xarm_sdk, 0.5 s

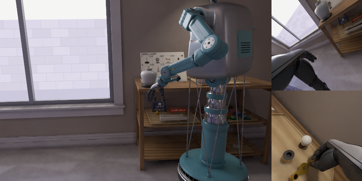R 368 -663 809, 0 1 -100, 85 -52 -1, 3, tips 16 37 125, 24 55 125, 6 54 126. L 180 374 748, 0 0 -100, -100 0 0, 96, tips 15 12 123, 21 -106 124, 4 -106 125. Base. Camera -693 1260 1097, 75 -62 -22, -64 -77 -2
right.set_servo_cartesian([367.8, -663.3, 808.5, -179.7, -0.2, 58.4])
right.set_gripper_position(23)
right.move_thumb(15.6, 36.9, 124.6)
right.move_index(24.0, 54.8, 125.3)
right.move_middle(6.4, 54.0, 125.9)
left.set_servo_cartesian([179.5, 373.8, 747.5, 180.0, 0.0, -90.0])
left.set_gripper_position(850)
left.move_thumb(15.1, 12.0, 123.1)
left.move_index(21.2, -105.7, 124.2)
left.move_middle(4.1, -106.2, 125.3)
base.move(0.0, 0.0, 0.0)

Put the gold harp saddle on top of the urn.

right.set_servo_cartesian([375.5, -642.2, 848.5, -179.6, -0.2, 59.5])
right.set_gripper_position(0)
right.move_thumb(16.0, 45.3, 122.2)
right.move_index(23.0, 51.0, 124.0)
right.move_middle(6.1, 49.1, 123.6)
left.set_servo_cartesian([179.5, 373.8, 747.6, 180.0, 0.0, -90.0])
base.move(-0.1, 0.0, 0.0)
